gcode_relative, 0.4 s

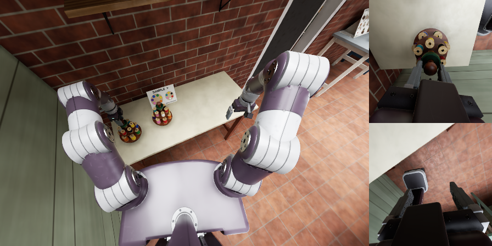R 386 -339 1132, 0 0 -100, 0 -100 0, 94. L 496 372 1009, 1 1 -100, -100 -10 -1, 41. Base. Camera 10 -6 1741, 51 -5 -86, -10 -100 0

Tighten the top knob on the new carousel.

T2 G91 G1 X-0.4 Y-0.3 Z0.1 A-0.4 B-0.1 C50.9 S41.1
